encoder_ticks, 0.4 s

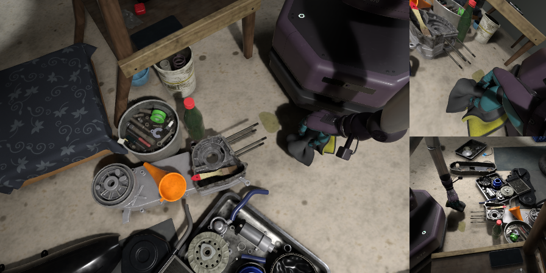R joints -16 74 -3 103 125 -40 1, 396 -51 96, 7 -9 -99, -37 -93 6, 15, tips 16 29 124, 18 58 127, 5 58 127, -13 60 120, -28 51 110. Torso joints 130. Camera 801 -151 840, -37 -24 -90, -39 92 -9
1867,2887,2008,3218,3473,1598,2064,15,16,29,124,18,58,127,5,58,127,-13,60,120,-28,51,110,130

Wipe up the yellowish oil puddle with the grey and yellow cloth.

2009,2936,2003,3218,3487,1650,1979,0,19,67,107,19,34,117,4,43,120,-13,59,120,-27,50,109,130
